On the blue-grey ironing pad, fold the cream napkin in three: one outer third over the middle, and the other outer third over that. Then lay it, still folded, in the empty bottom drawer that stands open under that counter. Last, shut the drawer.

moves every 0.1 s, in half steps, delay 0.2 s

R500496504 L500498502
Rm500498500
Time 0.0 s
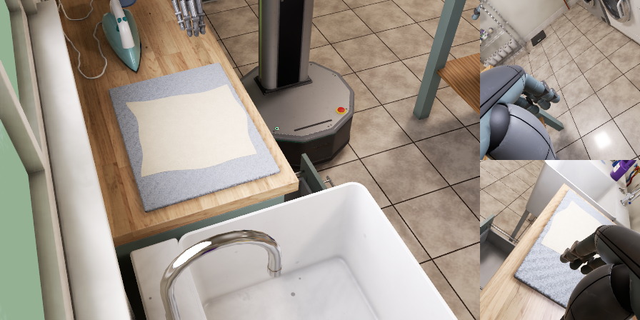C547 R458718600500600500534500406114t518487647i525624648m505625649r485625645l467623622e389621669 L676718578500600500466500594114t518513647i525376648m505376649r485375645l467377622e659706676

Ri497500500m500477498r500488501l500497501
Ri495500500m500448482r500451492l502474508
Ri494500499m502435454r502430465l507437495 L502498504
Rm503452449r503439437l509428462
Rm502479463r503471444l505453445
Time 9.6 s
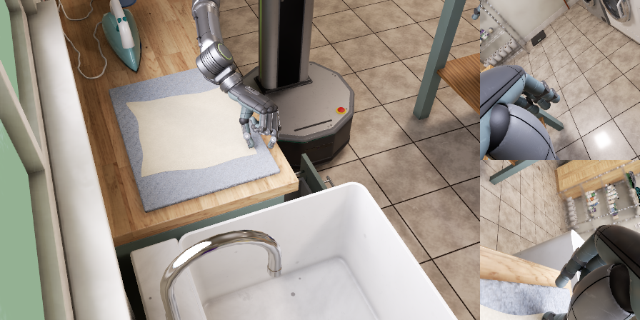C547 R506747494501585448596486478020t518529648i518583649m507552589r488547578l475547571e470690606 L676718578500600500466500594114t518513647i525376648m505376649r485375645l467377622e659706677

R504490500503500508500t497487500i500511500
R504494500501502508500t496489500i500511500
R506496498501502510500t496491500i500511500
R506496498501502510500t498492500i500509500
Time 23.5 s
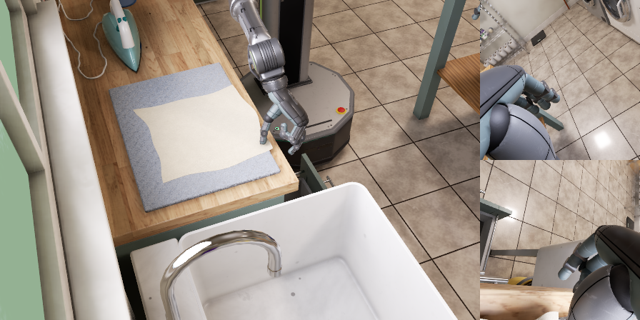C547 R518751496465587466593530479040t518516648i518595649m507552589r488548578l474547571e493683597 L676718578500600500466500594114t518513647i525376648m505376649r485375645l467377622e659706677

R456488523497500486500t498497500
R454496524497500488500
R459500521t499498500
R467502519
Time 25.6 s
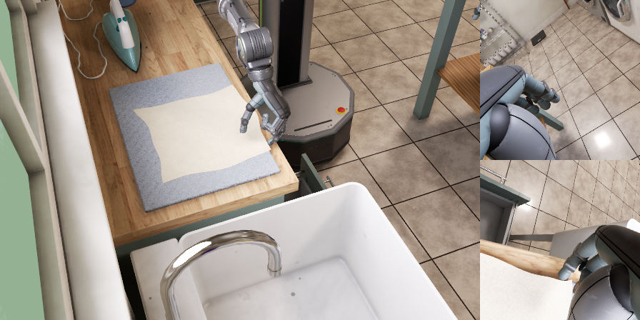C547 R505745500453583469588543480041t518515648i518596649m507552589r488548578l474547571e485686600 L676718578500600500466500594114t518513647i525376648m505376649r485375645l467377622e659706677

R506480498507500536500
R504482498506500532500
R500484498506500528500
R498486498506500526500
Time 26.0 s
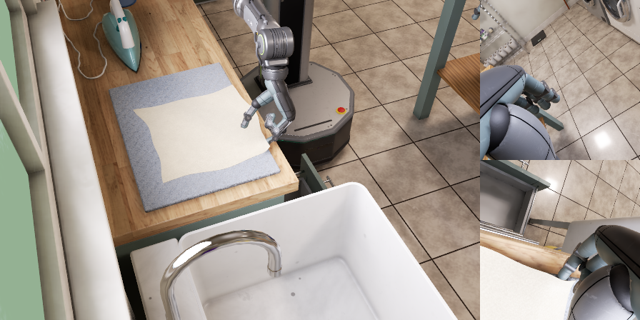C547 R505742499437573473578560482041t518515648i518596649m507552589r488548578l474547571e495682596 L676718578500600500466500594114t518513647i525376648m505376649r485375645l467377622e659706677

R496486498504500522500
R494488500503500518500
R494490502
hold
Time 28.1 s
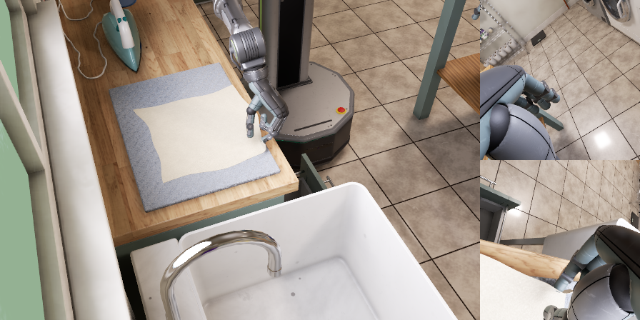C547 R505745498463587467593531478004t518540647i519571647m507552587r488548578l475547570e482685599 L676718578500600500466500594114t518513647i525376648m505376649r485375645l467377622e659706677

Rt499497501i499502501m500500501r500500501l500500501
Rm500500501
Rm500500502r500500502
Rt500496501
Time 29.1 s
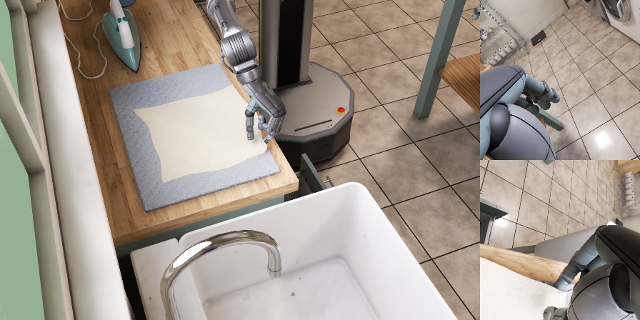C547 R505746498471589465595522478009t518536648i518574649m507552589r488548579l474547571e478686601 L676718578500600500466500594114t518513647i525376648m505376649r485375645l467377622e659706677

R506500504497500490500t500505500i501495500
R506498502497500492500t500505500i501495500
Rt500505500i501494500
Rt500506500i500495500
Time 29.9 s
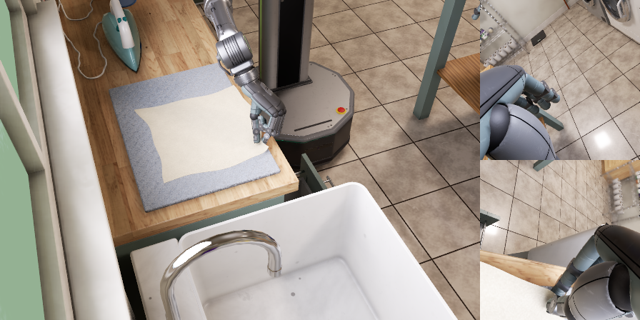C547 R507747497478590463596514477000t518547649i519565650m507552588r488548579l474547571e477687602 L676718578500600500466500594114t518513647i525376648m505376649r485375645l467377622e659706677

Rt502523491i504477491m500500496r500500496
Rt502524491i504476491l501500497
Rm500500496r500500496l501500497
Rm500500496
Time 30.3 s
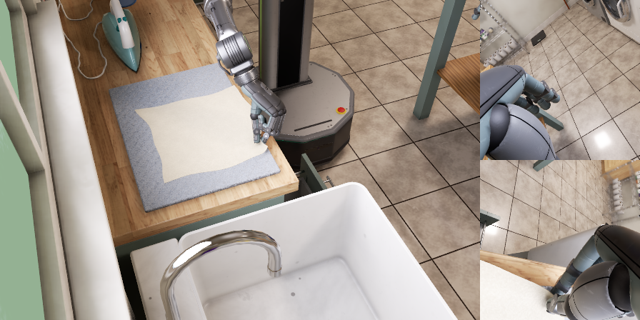C547 R506746497478590463596514477000t518548649i520564650m507552586r488548576l475547569e477687602 L676718578500600500466500594114t518513647i525376648m505376649r485375645l467377622e659706677

Rt501525491m500500496r500500497l500500497
Rm500500496r500501497l500500497
Rm500500496r500501497
R498490506498500498500r500501497l500501497
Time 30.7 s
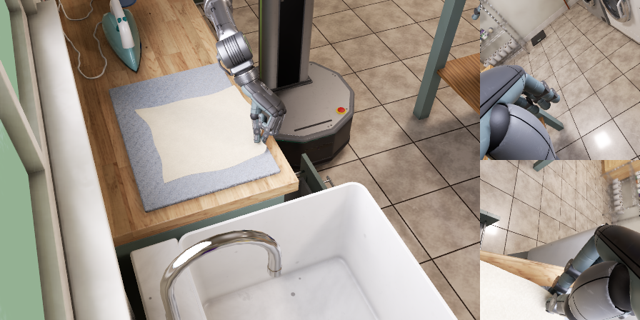C547 R507746497478590463596514477000t519547649i523563650m507552581r488548573l475547566e477687602 L676718578500600500466500594114t518513647i525376648m505376649r485375645l467377622e659706677

R491478509492504495500m500501497r500501497
R483460515485508493500
R473444520479512490500t502525491m500501498r499501498l500501499
R468428523475516488500r499501498
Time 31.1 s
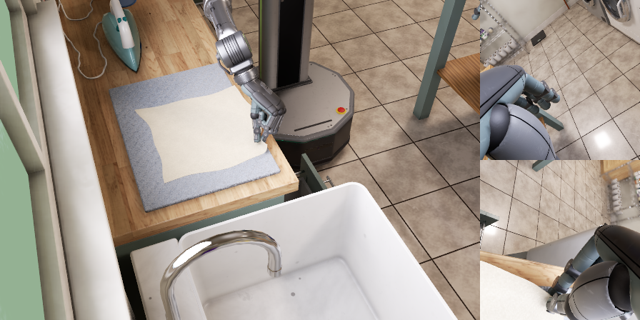C547 R506745498478590462596513477000t518548649i523562650m507552577r489549569l475548562e476688603 L676718578500600500466500594114t518513647i525376648m505376649r485375645l467377622e659706677

R464420527471518484500m500501499r499502499l500501499
R462414527469520484500r500502499l500501499
R460410529467520482500i500479491
R466420525471518486500t506525491i501479491
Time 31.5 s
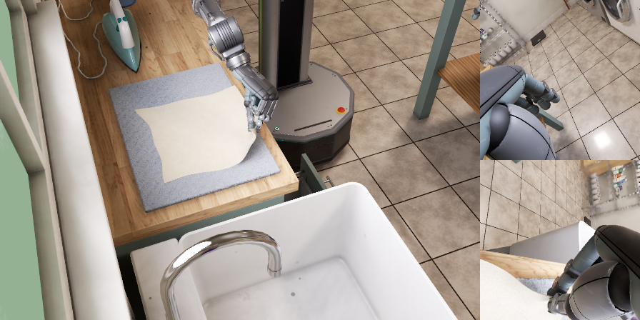C547 R502736500480586453595504468000t516548649i523561650m507553575r488550567l474549561e465693611 L676718578500600500466500594114t518513647i525376648m505376649r485375645l467377622e659706677

R479446520479512490500
R491470511t508523492
hold
hold
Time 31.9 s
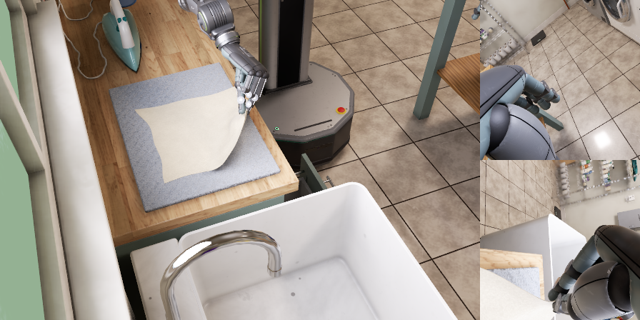C547 R496724503482579442591491460000t509551648i520559649m507554575r488551567l474550560e453696620 L676718579500600500466500594114t518513647i525376648m505376649r485375645l467377622e659706677

hold
hold
hold
hold
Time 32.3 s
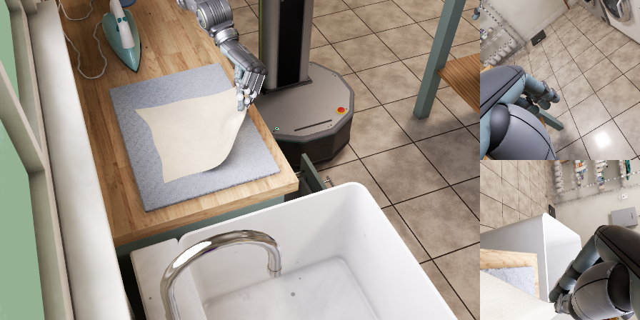C547 R496723503482579441591490459000t508552647i520558649m507554575r488551567l474550560e452696621 L676718578500600500466500594114t518513647i525376648m505376649r485375645l467377622e659706677

hold
hold
hold
Rt512522493
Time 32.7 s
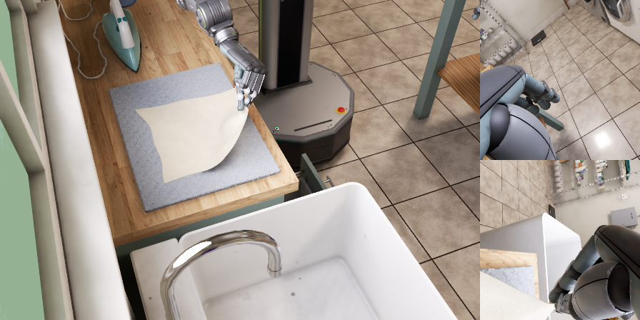C547 R496722503482578441591490459000t508552647i520557648m507554575r488551567l474550560e452696621 L676718578500600500466500594114t518513647i525376648m505376649r485375645l467377622e659706677

hold
hold
hold
hold
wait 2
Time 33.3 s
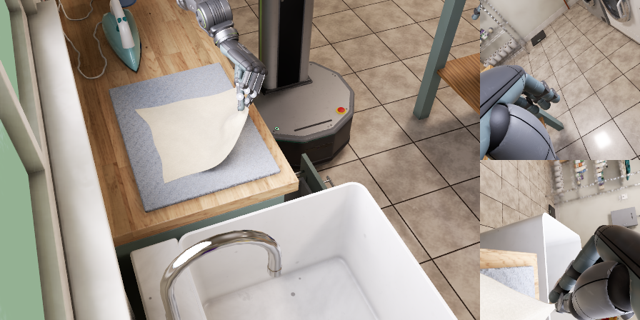C547 R496722503482578441591490459000t507553647i520557648m507554575r488551567l474550560e452696621 L676718578500600500466500594114t518513647i525376648m505376649r485375645l467377622e659706677

hold
hold
hold
hold
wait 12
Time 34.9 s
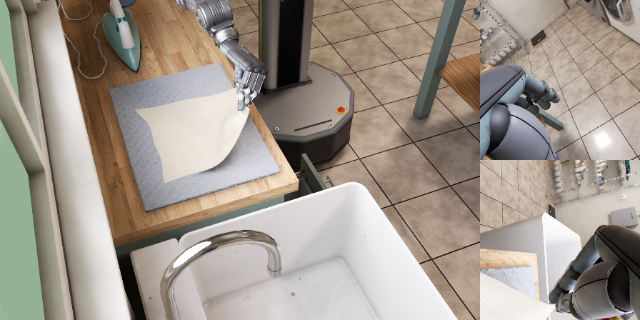C547 R496722503482578441591490459000t507553647i521556648m507554575r488551567l474550560e452696621 L676718578500600500466500594114t518513647i525376648m505376649r485375645l467377622e659706677

hold
hold
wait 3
Ri502490495
hold
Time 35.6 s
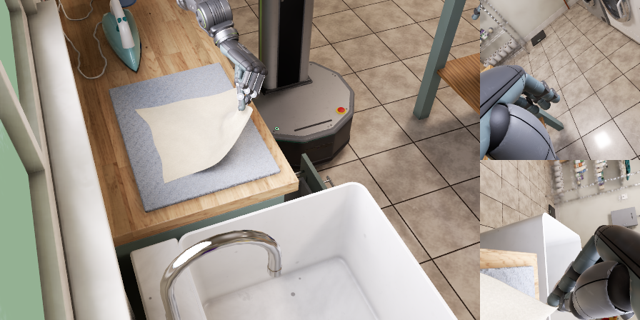C547 R496722503482578441591490459000t506556646i522550646m507555575r488551567l474550560e452696621 L676718578500600500466500594114t518513647i525376648m505376649r485375645l467377622e659706677

hold
hold
hold
hold
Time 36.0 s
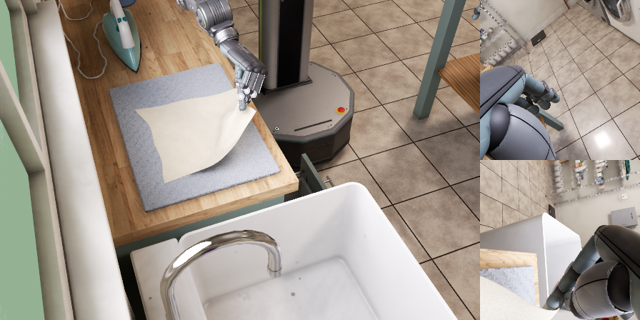C547 R496722503482578441591490459000t507557646i522547644m507555574r488551567l474550560e452696621 L676718578500600500466500594114t518513647i525376648m505376649r485375645l467377622e659706677

hold
R491504509505510510500
R481510513511522519500
R471514518516530529500
R469516520517536533500
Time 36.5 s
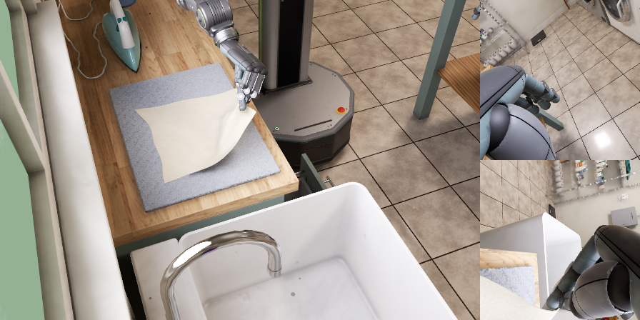C547 R496723503481579441590491458000t507557646i522547644m507555574r488551567l474550560e452696621 L676718578500600500466500594114t518513647i525376648m505376649r485375645l467377622e659706677

R466518523517538535500
R462520523517538533500
R456520525514540529500
R446520530512542525500
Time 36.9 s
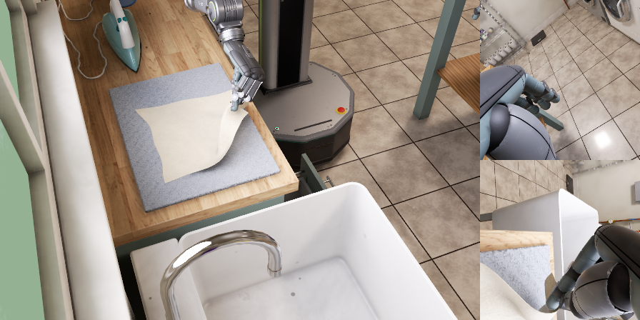C547 R490726506460579453582508444000t507558646i522547644m507555574r488551567l474550560e458698620 L676718578500600500466500594114t518513647i525376648m505376649r485375645l467377622e659706677

R433522539505546516500
R424520550497548508500
R435510569486546501500t512516495
R456496588478540496500
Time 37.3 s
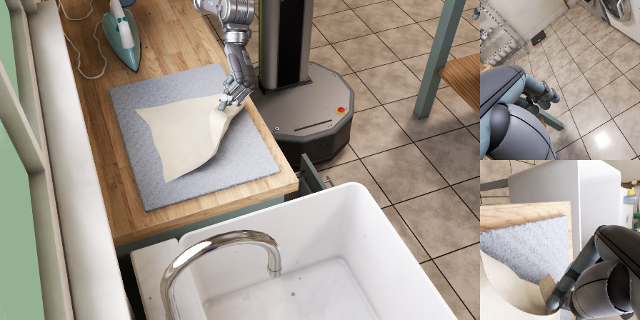C547 R481729511441575469566523428000t507558646i522547644m507555574r488551567l474550560e462700620 L676718578500600500466500594114t518513647i525376648m505376649r485375645l467377622e659706677

R488482603471532492500
R512472611469526492500
R526466610469520492500
R530468600471516492500
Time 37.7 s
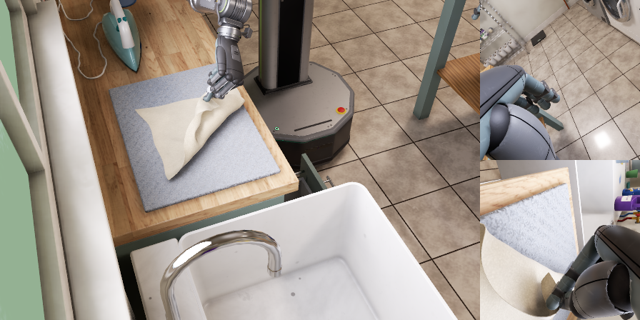C547 R473730523436573476548514414000t507558646i522547644m507555574r488551567l474550560e457706631 L676718578500600500466500594114t518513647i525376648m505376649r485375645l467377622e659706677

R524476572479512494500
hold
hold
hold
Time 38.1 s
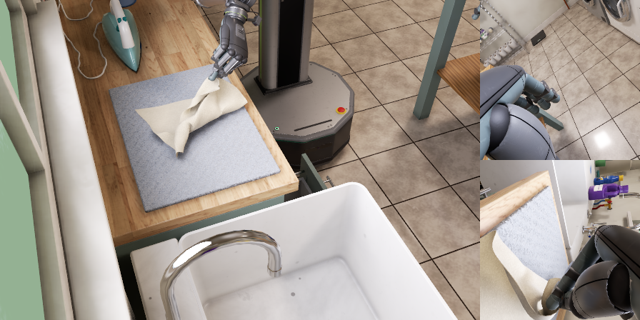C547 R477726538437572471540498409000t507558646i522547644m507555574r488551567l474550560e458714645 L676718579500600500466500594114t518513647i525376648m505376649r485375645l467377622e659706677

R500498504
hold
hold
hold
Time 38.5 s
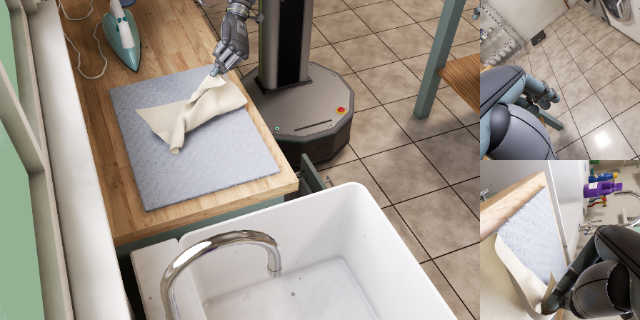C547 R477725540437572470539496408000t507558646i522547644m507555574r488551567l474550560e459715647 L676718578500600500466500594114t518513647i525376648m505376649r485375645l467377622e659706676

hold
hold
R515486487500498498500
R528474472502496496500
R545462455501496492500
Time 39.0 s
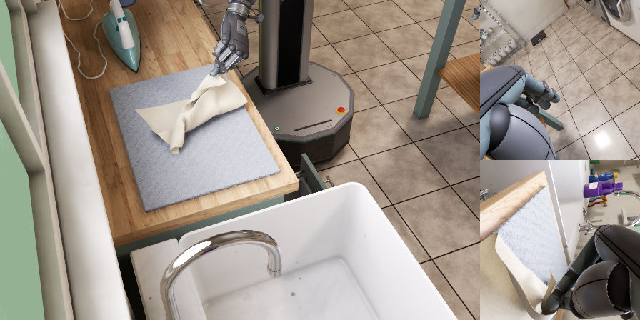C547 R477725540437572471539496408000t507558646i522547644m507555574r488551567l474550560e458715647 L676718578500600500466500594114t518513647i525376648m505376649r485375645l467377622e659706676

R554456444501494490500
R561462437501494488500
R567472435499490486500
R569492437497488486500
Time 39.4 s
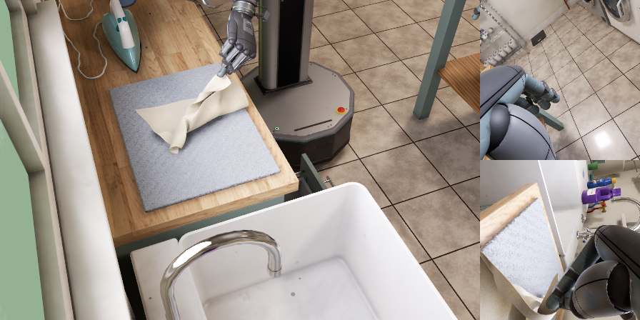C547 R484720533441575470541495409000t507558646i522547644m507555574r488551567l474550560e462713640 L676718578500600500466500594114t518513647i525376648m505376649r485375645l467377622e659706676

R572508438495486484500
R570522439493486484500
R568530439493484484500
R564544443493484484500
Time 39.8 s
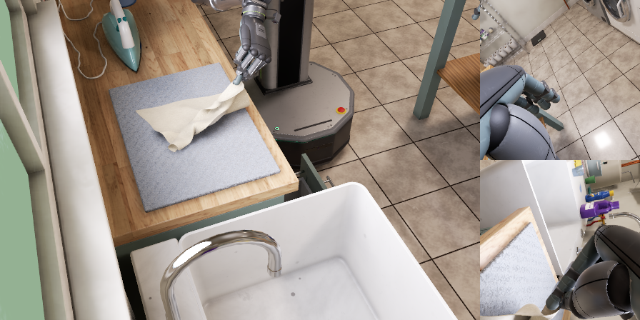C547 R495719522448578466546491411000t507558646i522547644m507555574r488551567l474550560e469711631 L676718578500600500466500594114t518513647i525376648m505376649r485375645l467377622e659706676

R556552446495484486500
R549556452497486486500
R539552459497488488500
R526536474
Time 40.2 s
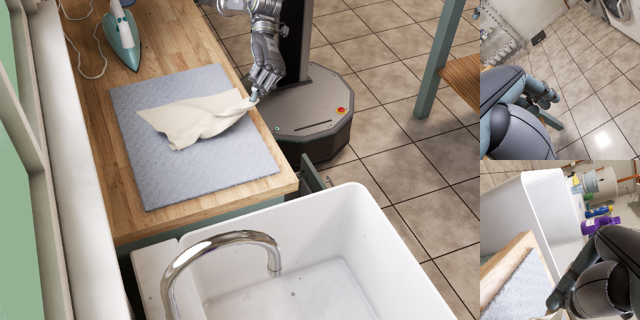C547 R505726512457581460552486416000t507558646i522547644m507555574r488551567l474550560e475710627 L676718578500600500466500594114t518513647i525376648m505376649r485375645l467377622e659706677

R513520487498494494500
hold
hold
hold
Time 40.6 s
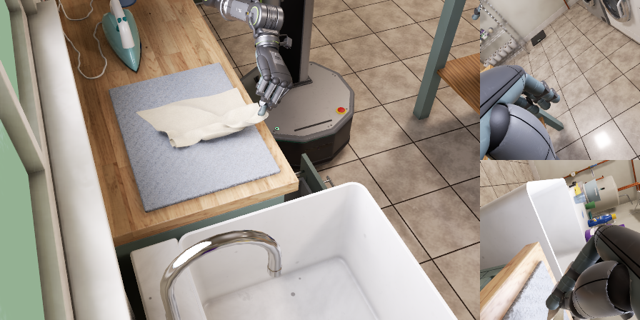C547 R510732508462583458555483418000t507558646i522547644m507555574r488551567l474550560e479710626 L676718578500600500466500594114t518513647i525376648m505376649r485375645l467377622e659706677

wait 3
R500498502
hold
hold
R503506490502496500500
R506514479504492502500
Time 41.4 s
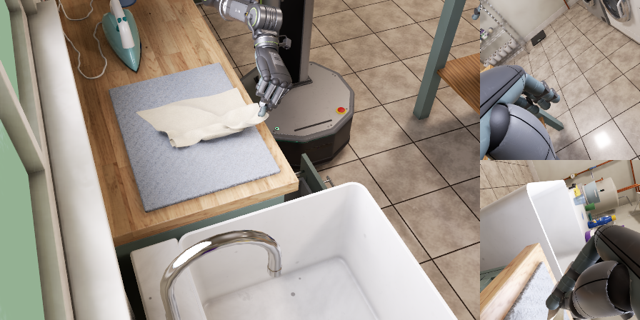C547 R509733508463583457555482418000t507558646i522547644m507555574r488551567l474550560e478710626 L676718578500600500466500594114t518513647i525376648m505376649r485375645l467377622e659706677

R510522469506488502500
R512526467506486502500
R511526465508486501500
R510528467510486501500
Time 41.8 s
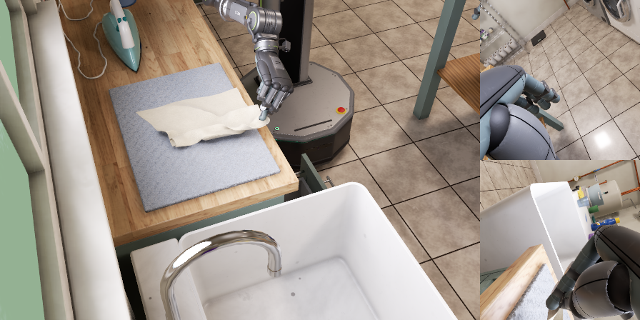C547 R510735505464583458558484420000t507558646i522547644m507555574r488551567l474550560e479708624 L676718578500600500466500594114t518513647i525376648m505376649r485375645l467377622e659706677

R508524467510486501500
R506524473510488499500
R505516482
R503508492504494500500
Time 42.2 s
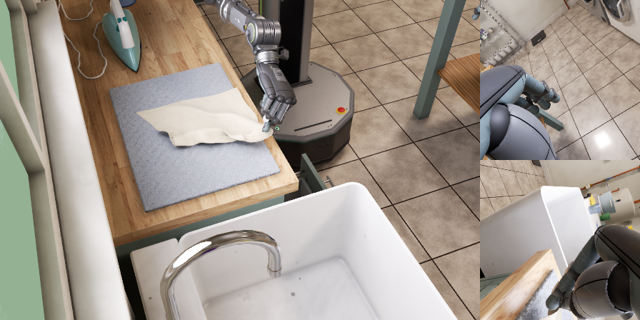C547 R512740499466585460564489424000t507558646i522547644m507555574r488551567l474550560e481704618 L676718578500600500466500594114t518513647i525376648m505376649r485375645l467377622e659706677

hold
hold
hold
hold
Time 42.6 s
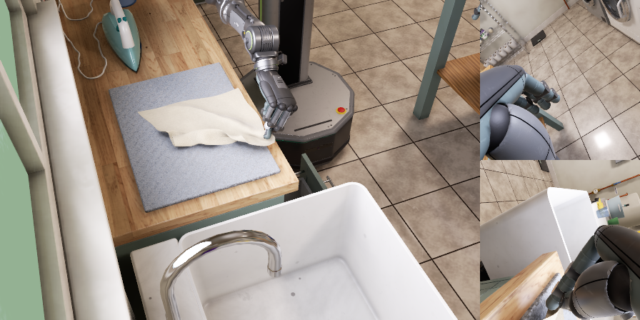C547 R513742497468586461567491426000t507558646i522547644m507555574r488551567l474550560e482702615 L676718578500600500466500594114t518513647i525376648m505376649r485375645l467377622e659706677

hold
R491484513494506494500
R480470524487512491500
R467458537481518485500
R461454547477520484500
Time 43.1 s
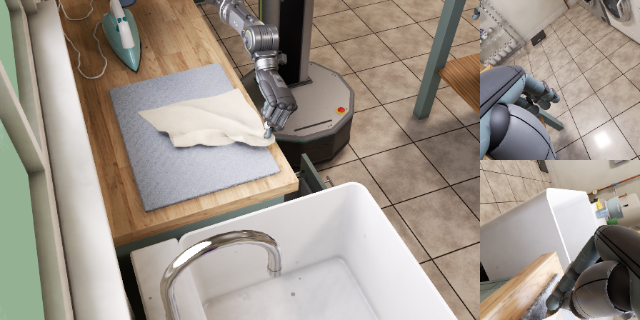C547 R512741497468586460566490425000t507558646i522547644m507555574r488551567l474550560e481702615 L676718578500600500466500594114t518513647i525376648m505376649r485375645l467377622e659706677

R458460559475522482500
R459468567475524482500
R462482575475524482500i501494497
R466494579477524482500
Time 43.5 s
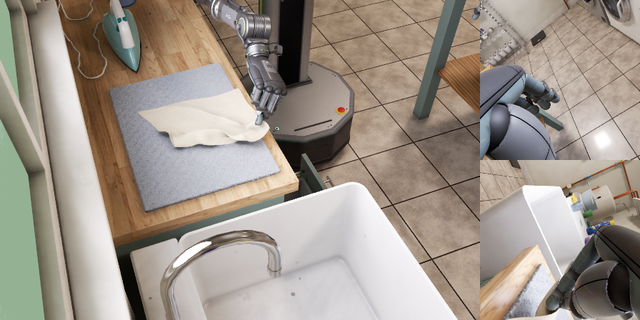C547 R506735504471584453556475421000t507558646i522547644m507555574r488551567l474550560e474708624 L676718579500600500466500594114t518513647i525376648m505376649r485375645l467377622e659706677

R472508580477522482500
R480520580479520484500
R488530575483518485500
R495536569487516487500
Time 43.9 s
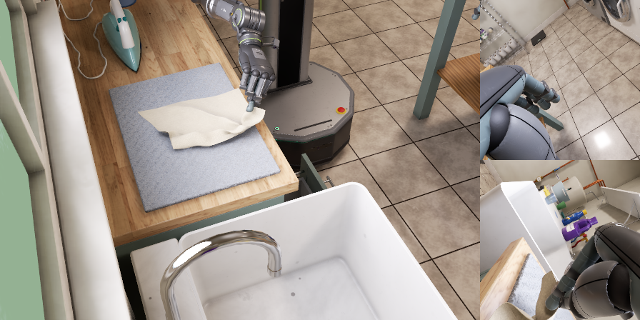C547 R501734515474580446543460419000t508559646i523546644m507555575r488551567l474550560e468715639 L676718578500600500466500594114t518513647i525376648m505376649r485375645l467377622e659706677

R500538558491514491500
R504534548493512492500
R502524532
hold
